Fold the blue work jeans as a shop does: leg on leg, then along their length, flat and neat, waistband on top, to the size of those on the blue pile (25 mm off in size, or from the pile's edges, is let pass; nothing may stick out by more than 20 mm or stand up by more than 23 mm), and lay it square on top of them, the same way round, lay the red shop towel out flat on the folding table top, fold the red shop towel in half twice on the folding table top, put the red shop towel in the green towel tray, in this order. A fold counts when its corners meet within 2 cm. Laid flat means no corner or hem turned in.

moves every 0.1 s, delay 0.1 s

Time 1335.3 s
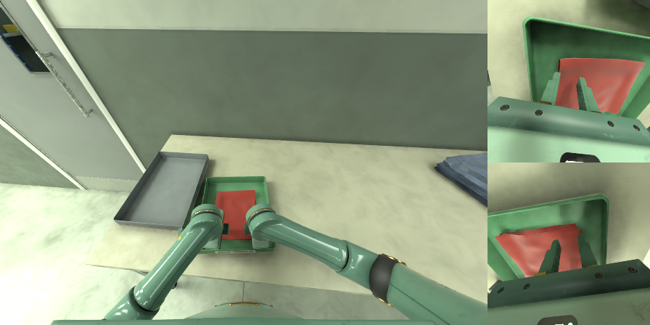C545 R513650310498597525508525404031e581606268 L481650311504597526507474596031e435616241 E500546

R500492499 L499492500
R500493500 L499492500
R501493501 L499492499
R501492501 L500492499
R501492500 L500491500
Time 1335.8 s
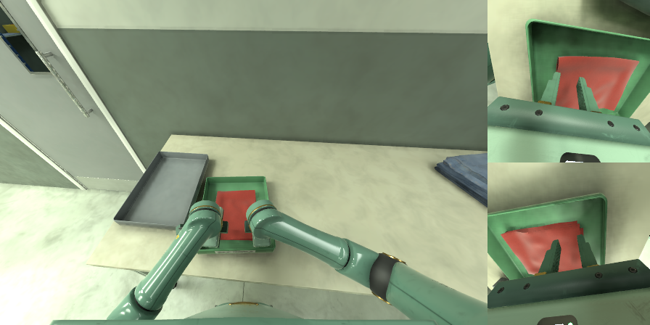C545 R513646310498597525508525404031e581606269 L480646311503597526507474596031e437616240 E500546

R500492500501499500500 L499491500501500500500
R500492500502499500500 L499491500502500500500
R501492500502499500500 L499492501502501500500
R502492501 L499492501502501500500
R501492502502499500500 L499492501502501500500
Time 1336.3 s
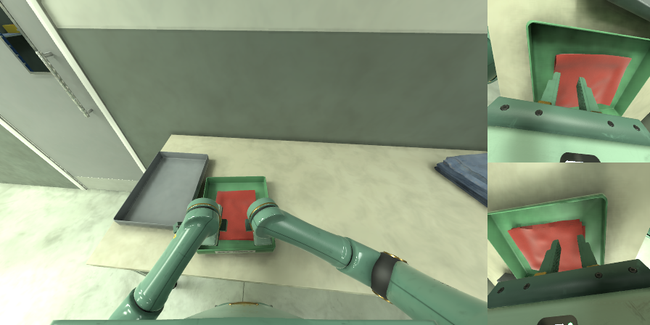C545 R513642310497596527509528404031e581605270 L480642312504596529508471595031e438616240 E500546

R501492502 L499492501502501500500
R501492501502500500500 L499493501
R501492501502500500500 L498493501502500500500
R501492501502499500500 L498492501502501500500
R500492501502499500500 L498492500502501500500
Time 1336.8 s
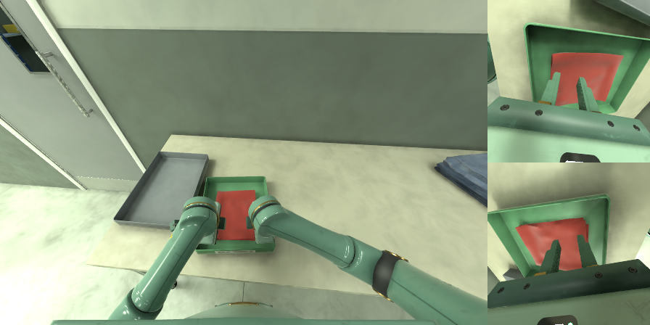C545 R514638311497595531510531406031e582605270 L479638312504595532509468594031e438616240 E500546

R500492501502499500500 L499492501
R501492501 L499492500502500500500
R501495500501500500500 L500495500
hold
hold
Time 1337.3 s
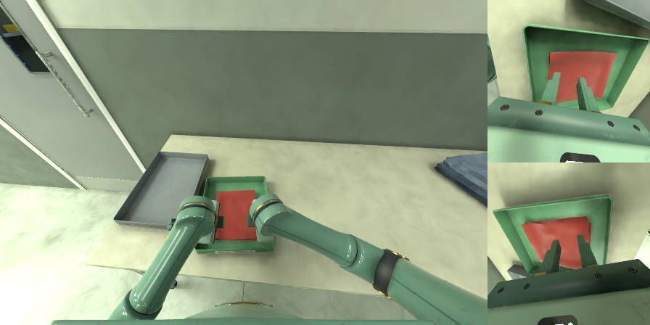C545 R514635311496594533511533406031e582604270 L479635312504594534509466593031e438616240 E500546

hold
R502500498498506501500 L501498511502506499495
R503500497496511502504 L503497521503511498490
R503501496496514502500 L503498525504513498500
R503502496496514502500 L504498524504513497495
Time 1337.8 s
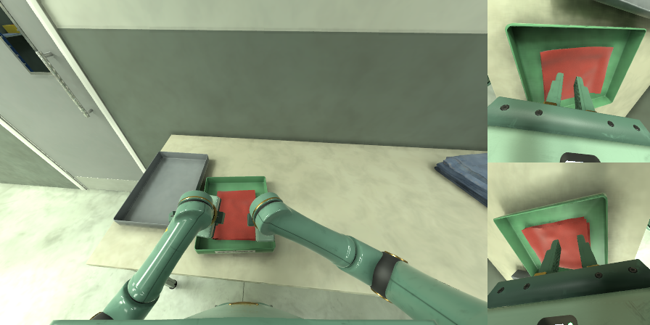C545 R515635310498596530498529404035e581606269 L480634319511592537521462590021e433615246 E500546

R503502496495514502500 L505497522504513497500
R502502497495514502500 L507497522505513497495
R501502498496514502500 L507498522505513497500
R501501498496514502500 L507498522504512498500
R500502497495514502500 L508498521504511498500
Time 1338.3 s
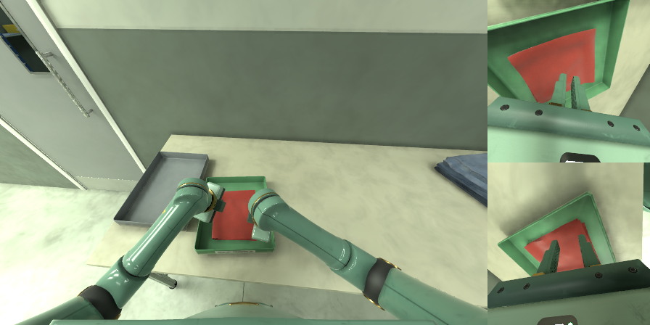C545 R516636309501598522472521406035e577608266 L483633331523589539539454580011e426611256 E500546

R499502498495514502500e493501502 L510500520503509498500
R499502498496514502500e498498507 L513502519503509498500
R500501499496514502504e503494512 L516504518503509498497
R500502498495514502500e506491514 L518504518503508498505
R500502498495514502500e506491513 L520505519503508498500
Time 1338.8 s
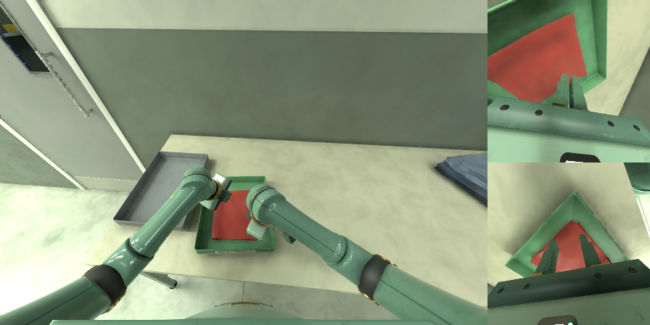C545 R516637308502599512448512416039e576606270 L491634341533586539550449570006e428608265 E500546

R500503499496514502500 L522506518503508498500
R500503499496515502500e503494508 L523506516503508498494
R499503499495514502500 L523505514503508499500
R499504499495514502500 L522506514503509499500
R499505499495514502500 L520508513503508498500
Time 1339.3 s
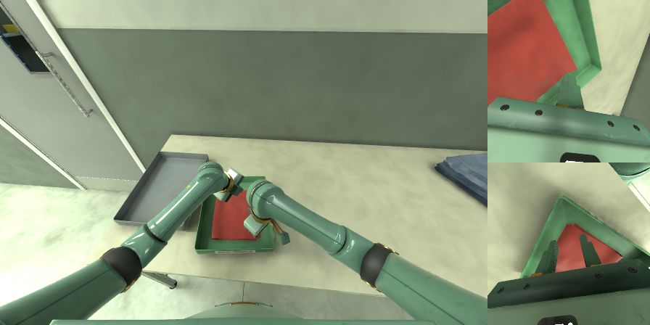C545 R515639308501600504427503432039e577604274 L502638350540583537559445560000e434605272 E500546

R499507498496513502500 L519510511503507498500
R500512499498508502500 L517513509502504499500
R501518499499504501500 L515516509
R501525499 L514519508
R501528500 L513519506
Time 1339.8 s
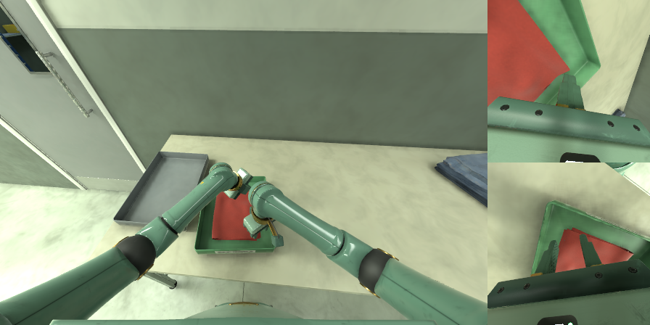C545 R516647308499600499418499443039e576606270 L511645355544582537561443554000e441602277 E500546

R501519500 L508513503
R500507500
hold
hold
L500502501
